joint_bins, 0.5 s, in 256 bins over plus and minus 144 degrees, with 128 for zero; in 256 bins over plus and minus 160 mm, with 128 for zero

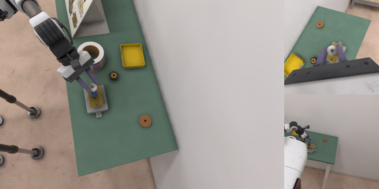R joints -65 85 69 133 89 71 -15, 661 -106 165, 38 -52 -77, -81 -59 0, 31. Torso joints 553. Camera 683 -390 805, 22 31 -92, 96 -25 15

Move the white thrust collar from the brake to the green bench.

137 130 130 127 132 126 122 43 128
